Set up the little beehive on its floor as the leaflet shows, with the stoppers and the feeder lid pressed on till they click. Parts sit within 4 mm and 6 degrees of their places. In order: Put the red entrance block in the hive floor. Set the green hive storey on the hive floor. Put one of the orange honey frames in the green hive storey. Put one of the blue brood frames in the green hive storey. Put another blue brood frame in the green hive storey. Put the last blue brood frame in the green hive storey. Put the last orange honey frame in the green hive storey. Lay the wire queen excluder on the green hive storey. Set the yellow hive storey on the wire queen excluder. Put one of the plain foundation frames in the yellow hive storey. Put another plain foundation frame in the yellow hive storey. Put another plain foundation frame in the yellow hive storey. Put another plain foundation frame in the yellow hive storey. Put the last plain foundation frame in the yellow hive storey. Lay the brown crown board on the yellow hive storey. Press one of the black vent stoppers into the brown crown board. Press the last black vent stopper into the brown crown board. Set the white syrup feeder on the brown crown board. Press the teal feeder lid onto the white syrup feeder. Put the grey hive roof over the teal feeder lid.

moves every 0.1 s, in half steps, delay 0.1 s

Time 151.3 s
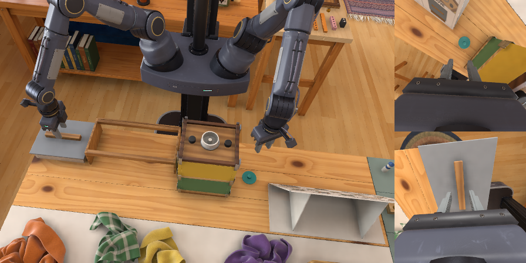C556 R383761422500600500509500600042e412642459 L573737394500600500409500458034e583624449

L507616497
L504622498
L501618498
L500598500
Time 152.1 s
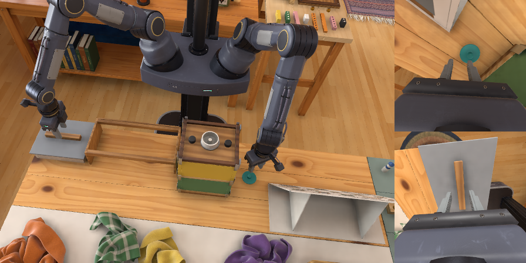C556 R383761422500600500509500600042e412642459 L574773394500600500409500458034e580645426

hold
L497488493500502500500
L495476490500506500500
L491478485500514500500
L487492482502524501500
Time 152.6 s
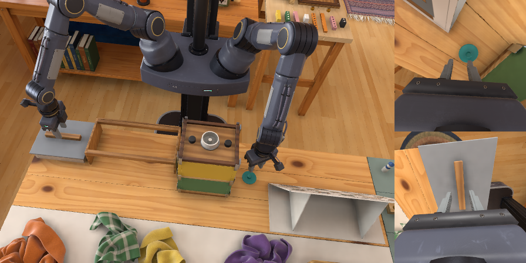C556 R383761422500600500509500600042e412642459 L574770393500600500408500460034e580644427

L485506479502530501500
L484514478500532500500
L487522480500524500500
L490524486500512500500
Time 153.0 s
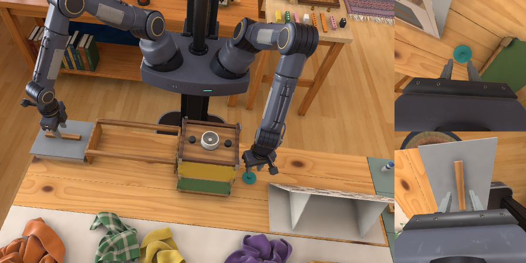C556 R383761422500600500509500600042e412642459 L570770390500600500402500478034e580645426

L497520491
hold
hold
hold
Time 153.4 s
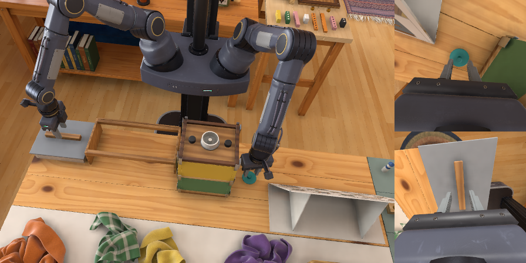C556 R383761422500600500509500600042e412642459 L569773388500600500401500483034e580648424

L503520499
L504536500
L506542502
L504536500
hold
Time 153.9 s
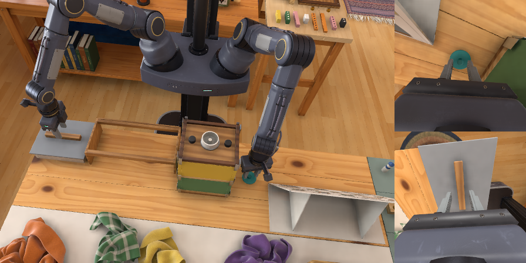C556 R383761422500600500509500600042e412642459 L570778389500600500401500483034e580652422

L499510497
L499504497
L501504498500500500474
hold
hold
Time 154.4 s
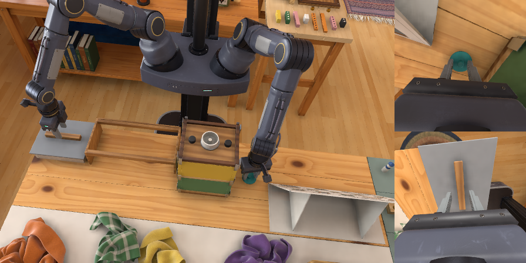C556 R383761422500600500509500600042e412642459 L570780389500600500401500483034e579653421

hold
hold
hold
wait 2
L499472497e510468521
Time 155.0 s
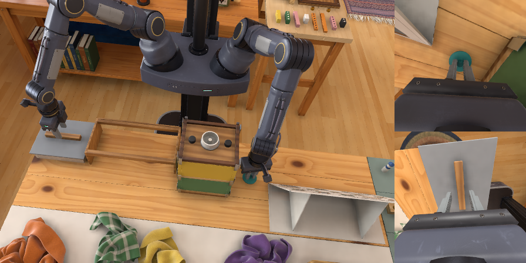C556 R383761422500600500509500600042e412642459 L570780389500600500401500483015e579653421

L498438499
L498406499
L500396500
L499384497
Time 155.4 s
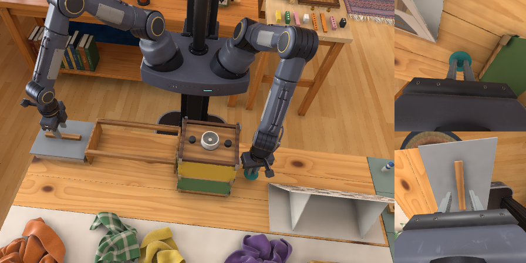C556 R383761422500600500509500600042e412642459 L569769389500600500401500483015e581645426

L498384499
L498388499
L497390498
L491390496
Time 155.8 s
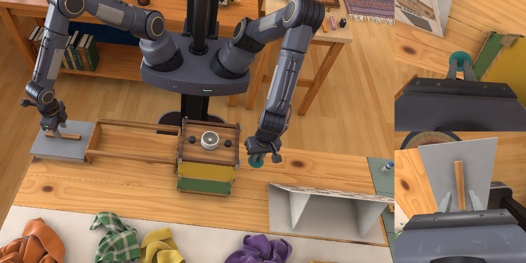C556 R383761422500600500509500600042e412642459 L569745389500600500401500483015e583631440

L481394497
L464396496
L446402496
L423422498
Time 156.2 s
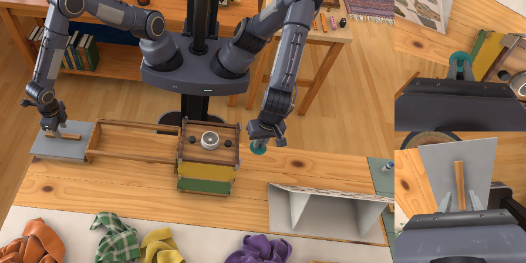C556 R383761422500600500509500600042e412642459 L565722389500600499401500483015e583623451

L404434498
L397456498
L396474495
L393488493
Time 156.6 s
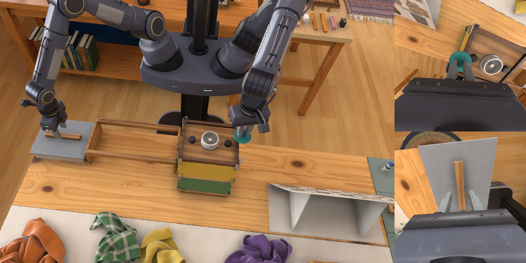C556 R383761422500600500509500600042e412642459 L547707390500600500401500483015e577620453

L399496495
L424514496
L457530496
L484526495
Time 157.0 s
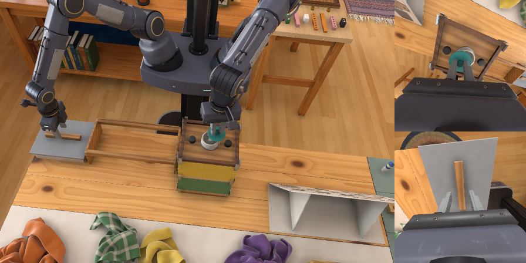C556 R383761422500600500509500600042e412642459 L527706389501600500401501483015e567622448

hold
L501504498
hold
hold
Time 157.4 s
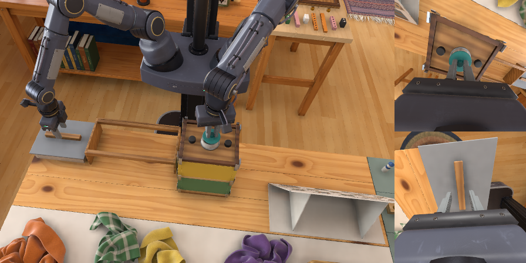C556 R383761422500600500509500600042e412642459 L525709389500600500401500483015e566623447

R501522498 L501510498
R500542500 L499518502
R499550502 L497522501500502500500
R497542501500500500468 L497520498
